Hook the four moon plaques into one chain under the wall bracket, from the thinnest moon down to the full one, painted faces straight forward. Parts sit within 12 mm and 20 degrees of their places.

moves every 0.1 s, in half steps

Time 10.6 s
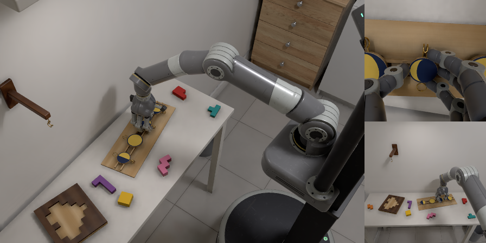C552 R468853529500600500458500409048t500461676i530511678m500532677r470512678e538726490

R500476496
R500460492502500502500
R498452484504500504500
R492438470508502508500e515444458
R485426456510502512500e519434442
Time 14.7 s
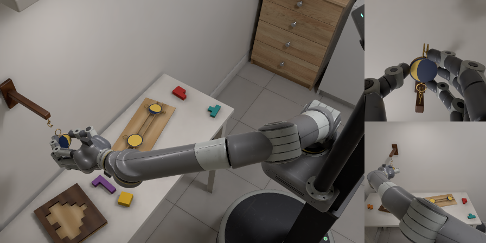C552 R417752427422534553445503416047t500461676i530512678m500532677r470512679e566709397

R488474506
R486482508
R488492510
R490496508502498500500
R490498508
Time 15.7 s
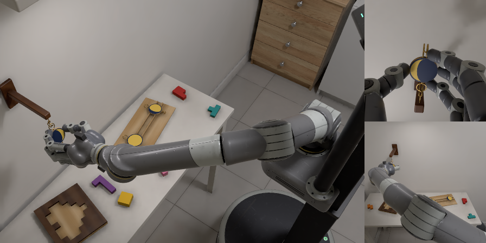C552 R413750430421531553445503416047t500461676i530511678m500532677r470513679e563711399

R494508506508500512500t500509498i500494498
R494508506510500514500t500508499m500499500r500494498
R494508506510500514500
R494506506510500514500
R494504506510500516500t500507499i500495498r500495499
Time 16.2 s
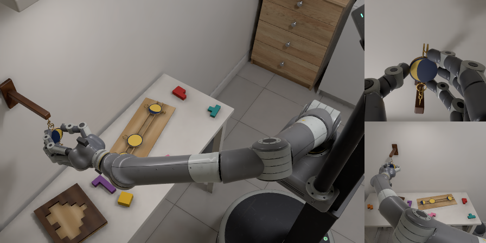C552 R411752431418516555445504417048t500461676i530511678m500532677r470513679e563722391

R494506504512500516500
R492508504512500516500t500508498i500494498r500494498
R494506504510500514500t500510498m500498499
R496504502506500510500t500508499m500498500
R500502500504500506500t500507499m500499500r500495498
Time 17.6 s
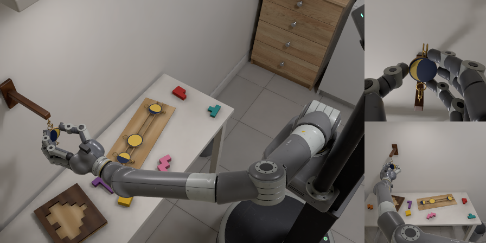C552 R409753432417499556444505417051t500458676i530513679m500532678r470514679e562738384

Rt500497500i500504500m500505500r500504500
Rt500492500i500512499m500508500r500512499
Rt500487500i500525499m500513500r500518499
Rt500491500i500521500m500509500r500524499
Rt500497500i500519500m500504501r500520500
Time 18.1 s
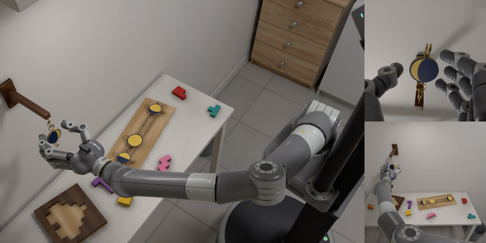C552 R409753432417499556444505417074t500448676i530535678m500545678r470535678e562738384

Rt500503500m500499501
Rt500505500m500498500
Rt500506500
R508500496
R518500490
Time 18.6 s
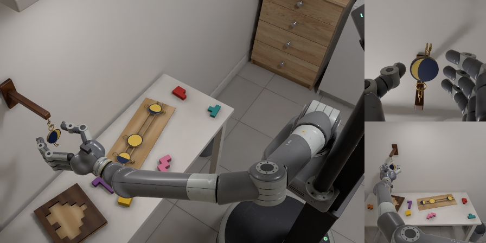C552 R410753432417499556444505417066t500453676i530543678m500543678r470543678e563738384

R530504486
R536512486498502498500
R540528491494502492500
R544546505492504486500
R544556523490508478500
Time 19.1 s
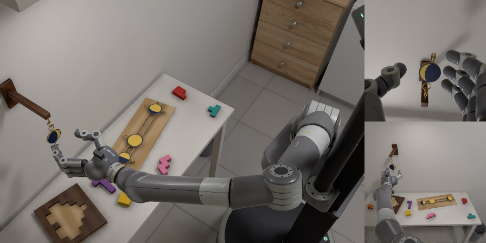C552 R421761430418508557443505418066t500454676i530543678m500543678r470543678e571734379

R538562538486512472500
R535560546484514470500
R533552546486516468500
R531546542486514466500
R529544540486514466500
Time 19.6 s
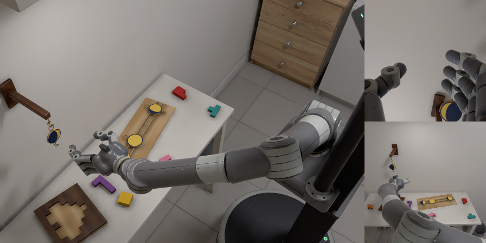C552 R431777442433538564436513425066t500454676i530543678m500543678r470543678e568716390

R525544542488512466500
R521546542488510466500
R519546544484508466500
R519544546482504466500
R523546548482500466500
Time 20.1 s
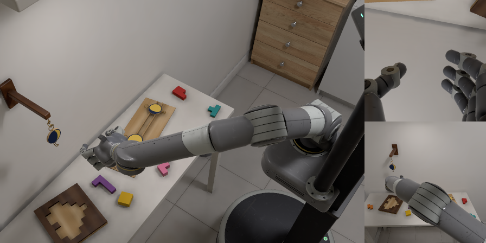C552 R437790454454565561437524426066t500454676i530543678m500543678r470543678e559706408

R523550548480496468500
R523550548476494470500
R521550546474494472500
R519548542472494474500
R515550540472492476500
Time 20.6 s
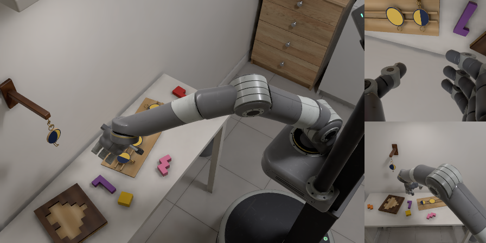C552 R443804466471586541448522418066t500454676i530543678m500543678r470544678e551701430

R513552542470492478500
R511558544468494480500
R509562544468494480500
R511566542468494478500e463540582
R512572538470496478500e461554577
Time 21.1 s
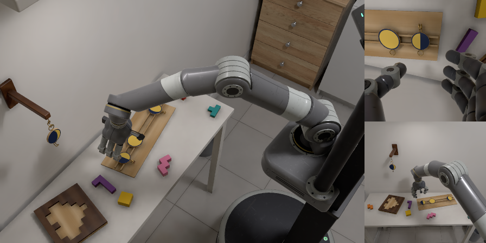C552 R446821476489598513456507410066t500454676i530543678m500543678r470544678e541707454

R512580534474496478500
R510580530480498482500
R506572522488500490500
R504556512494500496500
R502538508
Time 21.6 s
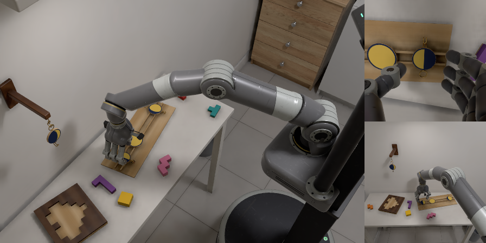C552 R448840482500600500458500409066t500454676i530543678m500543678r470544678e533723467

R500522506
hold
R502500498500500500500
hold
R500500500
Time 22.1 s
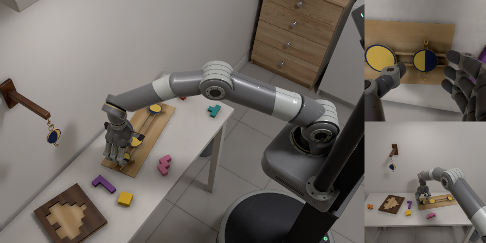C552 R448842482500600500458500409066t500454676i530543678m500543678r470544678e532725468

R498508502
R498520504
R500530502
R500534500
R500530500
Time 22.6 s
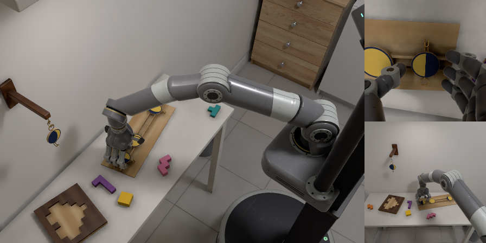C552 R448849483500600500458500409066t500454676i530543678m500543678r470544678e531729468

R500524502
R500516502
R500516500
R500512500
hold
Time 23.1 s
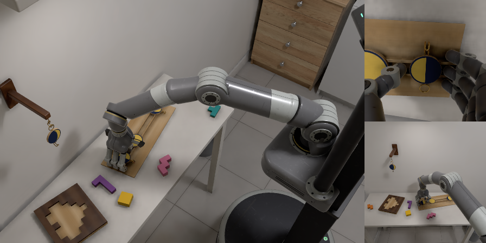C552 R447853483500600500458500409066t500454676i530543678m500543678r470544678e530732469

hold
hold
Rt500505500i500495500m500495500r500495500
hold
Rt500505500i500495500m500495500r500494500
Rt500505500i500495500m500495500r500494500
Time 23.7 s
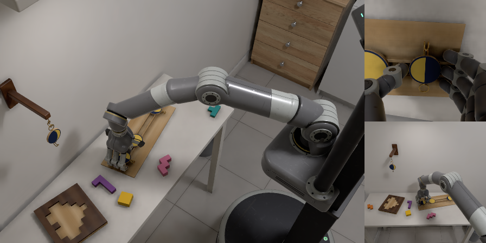C552 R448853483500600500458500409057t500458676i530538678m500538678r470538679e530732469

Rt500506500i500495500m500495500r500494500
Rt500501500i500495500m500500501r500494500
Ri500495500m500501500r500494500
Ri500495500r500494500
Ri500495500m500499499r500494499
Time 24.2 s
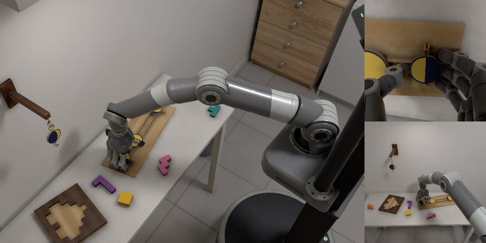C552 R448853483500600500458500409056t500459676i530531678m500539678r470529679e530732469

Ri500495500r500494500
Ri500495500m500499500r500494500
Ri500495500r500495500
Ri500495500r500494500
Ri500495500r500498500
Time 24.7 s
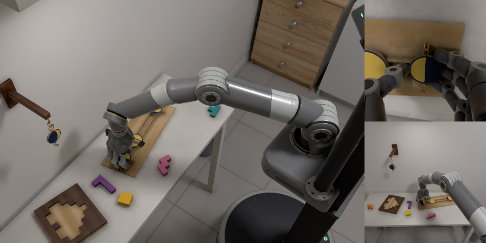C552 R448853483500600500458500409056t500459676i530524678m500538678r470522679e530732469

Ri500495500r500500499
Rt500503499i500500499m500499500r500498499
Rt500506498i500499499m500497499r500496499
Rt500509498i500498499m500496499r500495499
Rt500509498i500496499r500495499
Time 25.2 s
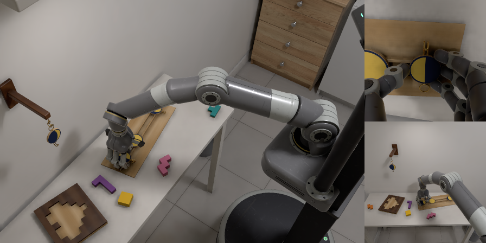C552 R448853483500600500458500409054t500461676i530523678m500538678r470521678e530732469

hold
Rm500496499
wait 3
R500488502
R498472502
R498458496502500504500
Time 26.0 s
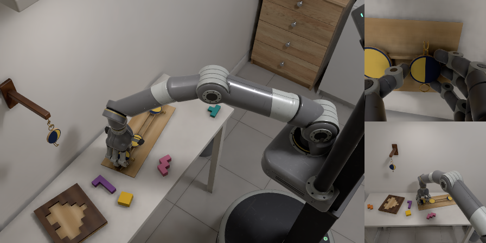C552 R447849483499600500458500409053t500461676i530523678m500538678r470520678e530730469

R500448486506502508500
R498432474512504514500
R496424464516504518500
R491426452522504522500
R487432446524506524500e537444402
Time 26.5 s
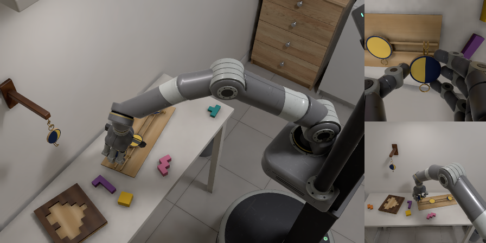C552 R445830474483597515454506411053t500461676i530523678m500538678r470520678e538712456

R481438444526508524500
R477442446526508526500
R477446446524508526500
R477448444522508528500
R477450442522506530500
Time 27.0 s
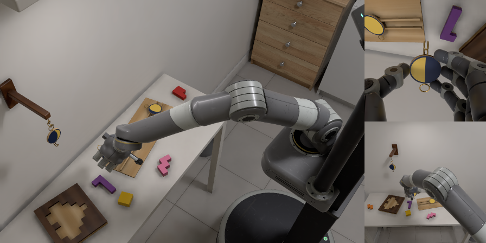C552 R439814459461585537445511417053t500461676i530523678m500538678r470520678e548705429

R475450442520504532500
R475450442518504534500
R473448442516502534500
R471448442514498534500
R469448442512496534500
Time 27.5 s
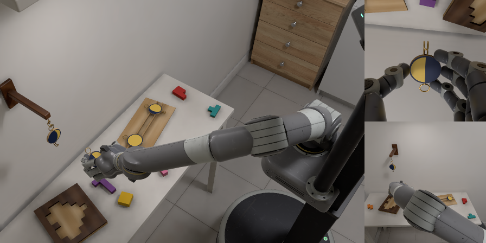C552 R432800443439563548442505419053t500461676i530523678m500538678r470520678e559711403

R469442440512496536500
R467436438514496536500
R465432440514496534500
R463430450514498530500
R466436468510498520500
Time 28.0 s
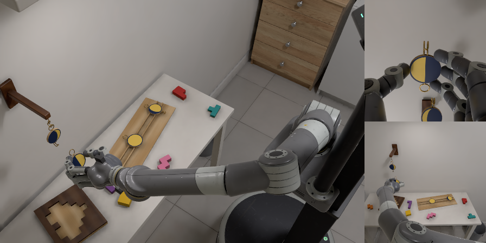C552 R422781428423537551444497417053t500461675i530523678m500537678r470520678e568725385

R470444482506498512500
R478456496
R486470498
R494484498
hold
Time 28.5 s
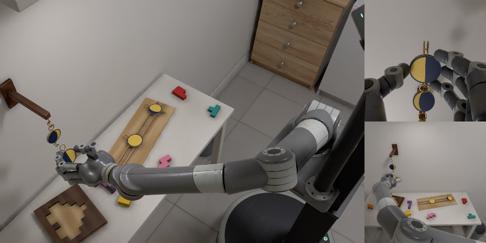C552 R418772427421534551444496417053t500461675i530523678m500537678r470520678e567725386

hold
hold
R494498502
R488498504
R486500508
R486500510
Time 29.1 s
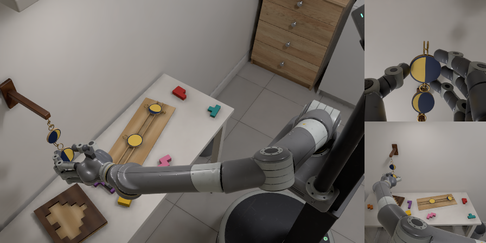C552 R416772427421534551444496417053t500461675i530523678m500537678r470520678e565725388

R488500508
R492502508
R496506506
R498508504500500502500t500507499i500495498r500497499
R498508504504500506500
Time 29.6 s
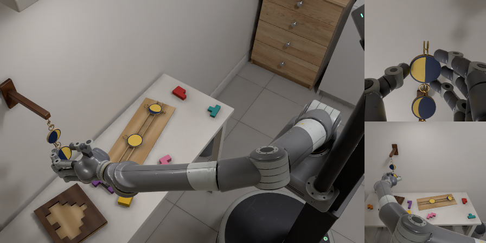C552 R413773430421533552444496417053t500461676i530523678m500537678r470520678e562727389

R496506504506500508500
R496506504508500510500
R494508506508500512500
R494510504508500514500
R494508504508500514500
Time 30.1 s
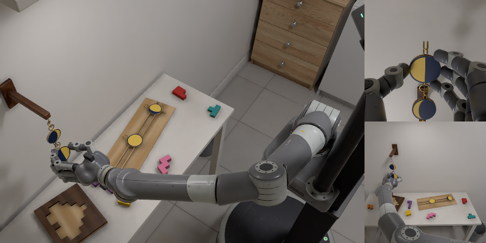C552 R412775431418522553445496417053t500461676i530522677m500537678r470520678e563740383

R494506506510500514500
R494504506512500516500
R494508504512500518500
R496508504510500516500
R498506506508500514500
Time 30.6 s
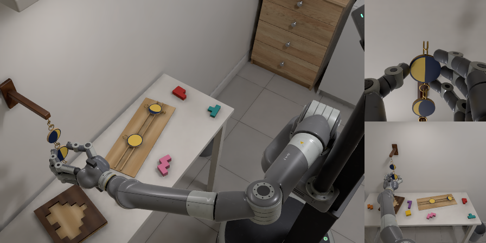C552 R410777432417506555445496417053t500461676i530522677m500537678r470520678e563759380

R498502504506500510500
hold
R500500500502500502500
hold
hold
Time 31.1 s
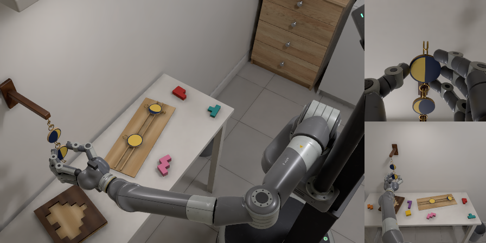C552 R410778433416499555445496416053t500461676i530522677m500537678r470520678e563765380

Rt500506499i500497499r500498499
Rt500502500i500499500m500499500r500499500
Rt500499500i500501500m500501500r500501500
R500500502t500498500i500502500m500502500r500502500
Rt500497500i500503500m500504500r500504500
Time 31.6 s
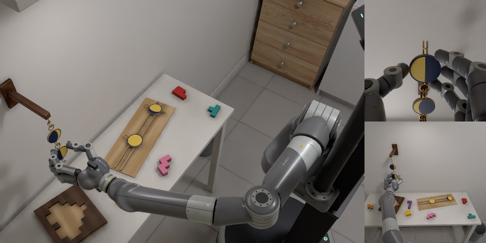C552 R410778433416499555445496416056t500459676i530524678m500538678r470521678e563766380

Rt500496500i500504500m500505500r500505500
Rt500488500i500521500m500512500r500521500
Rt500491500m500509500r500522500
Rt500495500m500504500r500518500
Rt500501500m500498500
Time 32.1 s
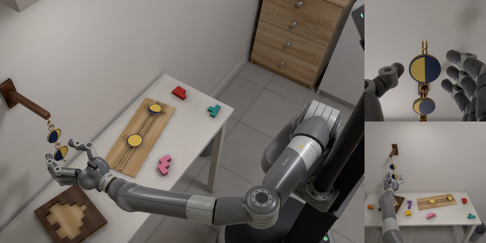C552 R410778433416499555445496416075t500450676i530545678m500549678r470545678e563766380

hold
Rt500501500i500501500m500498500
hold
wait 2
Re494468502
hold
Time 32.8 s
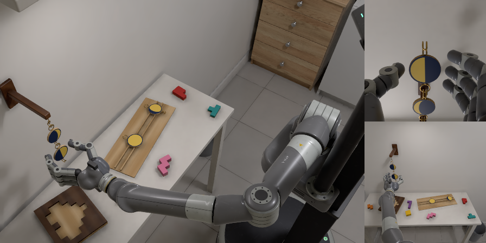C552 R410777433416499555445496417072t500451676i530546678m500547678r470546678e563763380

hold
hold
hold
hold
hold
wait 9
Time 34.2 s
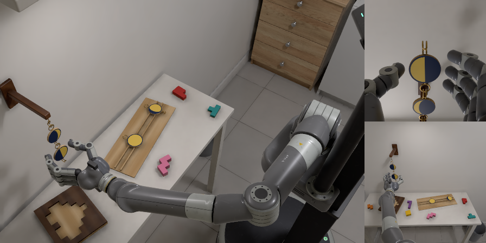C552 R410778433416499555445496416072t500451676i530546678m500547678r470546678e562761380

Re480400524
Re449302579
Re412264657
Re420296659
Re434320651
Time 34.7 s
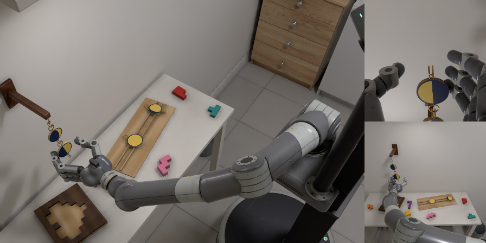C552 R411786442421503561439501421072t500451676i530546678m500547678r470546678e554741391

Re448360633
Re462398611
Re471438586
R498480488e481472556
R510500494e494486522
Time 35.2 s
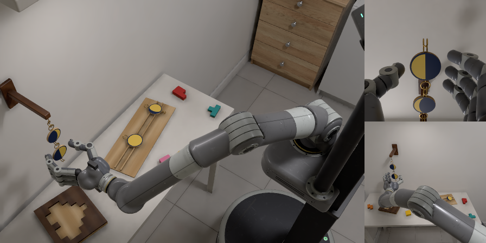C552 R410777432417499555445496417072t500451676i530546678m500546678r470546678e545721413

R524504490
R538506490500500498500
R546512499498500496500
R550522525496498492500
R555530547494498488500
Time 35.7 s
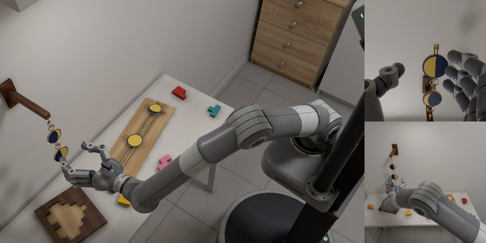C552 R422781434416504554446497416072t500451676i530546678m500546678r470546678e550714413

R555532567490496482500
R553532579488492476500
R551530583484492472500
R547530583482492470500
R543528585482490470500
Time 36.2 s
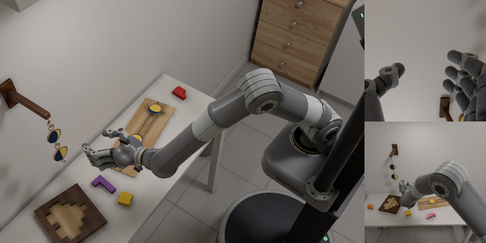C552 R436790455416531545452497412072t500451676i530546678m500546678r470546678e556696429

R543528589480490470500
R545526589480490470500
R543526583480490468500
R541526581480492468500
R539528581480494468500
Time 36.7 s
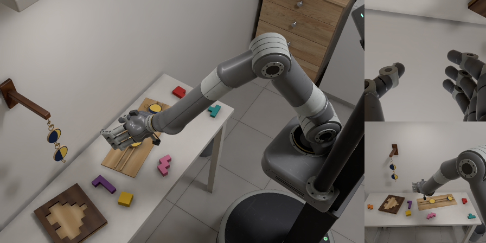C552 R448798479426560529459493409072t500451676i530546678m500546678r470546678e564684451

R539528583480494468500
R537526586482496466500
R535530590484498466500e484510494
R531532586484498466500e470522494
R531536590486500464500e458532501
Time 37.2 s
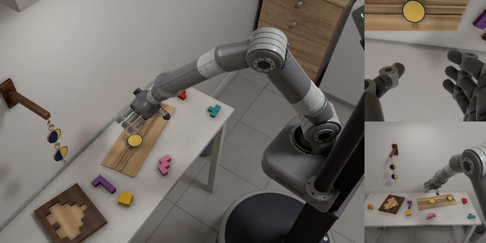C552 R459807502448584516459491409072t500451676i530546678m500546678r470546678e563684458

R531534590490500464500e452540511
R535536588490500464500e450546523
R539542587490500464500e450550535
R539544589492500466500e451556547
R537546588492500468500e453562555
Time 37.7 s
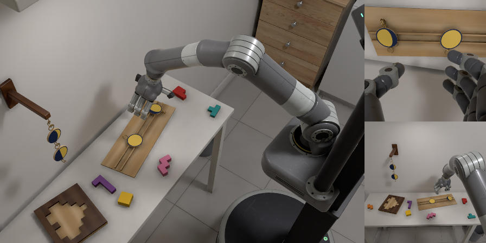C552 R470819527478597507457497410072t500451676i530546678m500546678r470546678e549697466

R535550584492498470500e455570563
R531554582492498472500e459574567
R525556572492498478500
R519556560494498484500
R513554548498500492500
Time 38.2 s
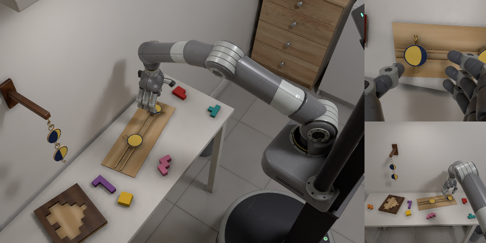C552 R477834546500600500458500409072t500451676i530546678m500546678r470546678e539717483

R506548538
R504536526
R504524516
R502512508
hold
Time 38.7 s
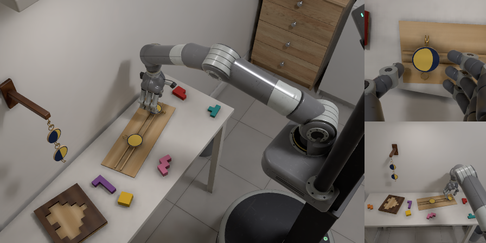C552 R478841552500600500458500409072t500451676i530546678m500546678r470546678e537725488

hold
hold
hold
R500512500
R500526498
R500536498
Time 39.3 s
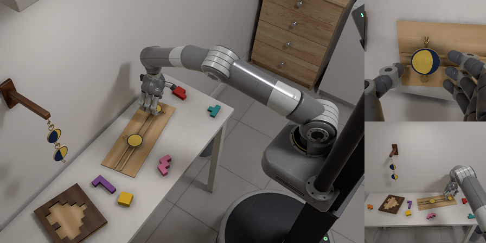C552 R478845551500600500458500409072t500451676i530546678m500546678r470546678e537726488

R498538498
R500532500
R500520500
R502516500
R500514500
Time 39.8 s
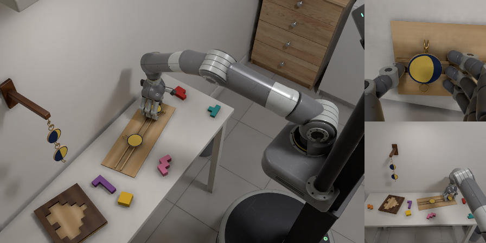C552 R478852551500600500458500409072t500451676i530546678m500546678r470546678e535731489

R500508500
hold
hold
Rt500504500i500496500m500496500r500496500
Rt500505500i500495500m500495500r500495500
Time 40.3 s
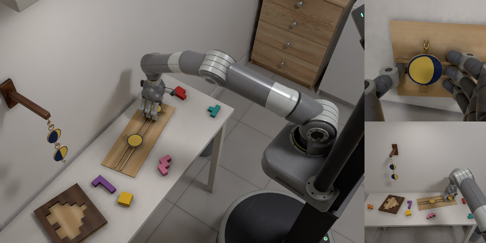C552 R478853551500600500458500409069t500452676i530544678m500545678r470545678e535732489

R500500500t500505500m500495500r500495500
Rt500505500i500495500m500495500r500495500
Rt500505500i500495500m500495500r500495500
Rt500505500m500495500r500495500
Rt500500499i500495500m500501500r500495500
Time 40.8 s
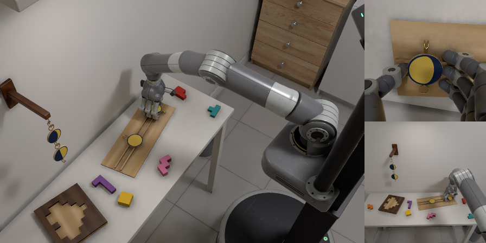C552 R478853551500600500458500409060t500457676i530538678m500540678r470538678e535732489

Rt500499500i500495500r500495500
Rr500495500
Ri500496500r500495500
Ri500496500r500495500
Ri500496500r500495500
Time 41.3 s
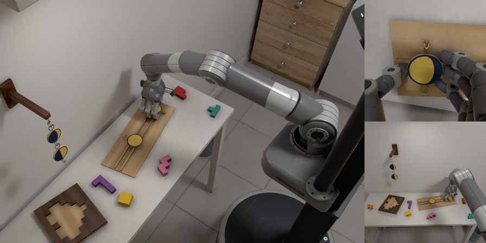C552 R478853551500600500458500409063t500456676i530531678m500542678r470530678e535732489

Ri500496500r500495500
Ri500496500r500495500
Ri500496500r500494500
Ri500496500r500500499
Ri500501500r500499500
Rt500504499i500500499m500498500r500498499
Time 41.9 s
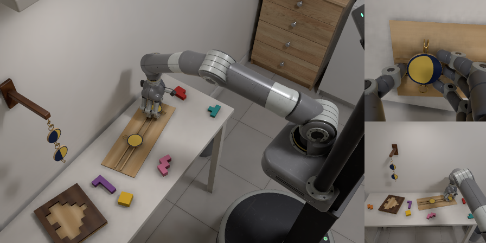C552 R478853551500600500458500409063t500455676i530527678m500542678r470526678e535732489

Rt500507499i500499500m500497500r500496500
Rt500509498i500496499m500496499r500495498
Rt500508499r500495499
Rt500508499i500495499m500496500r500495499
Rm500496500
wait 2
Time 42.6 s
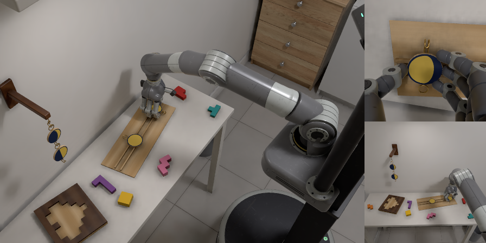C552 R478853551500600500458500409059t500457676i530527678m500540678r470525678e535732489

R500488500
R500476496
R496466484500500502500e510468490
R492460470502500504500
R483450452502502510500
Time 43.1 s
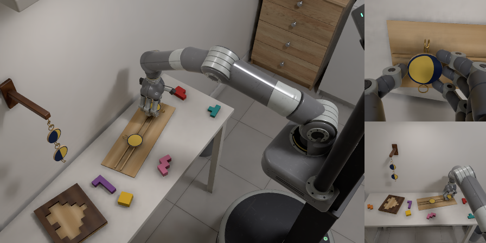C552 R477846548498600501458500409059t500457676i530527678m500540678r470525678e536725486

R477446434502502516500
R471450422500500520500
R469460416498500524500
R469466414498500528500
R467468410498498530500e542436481
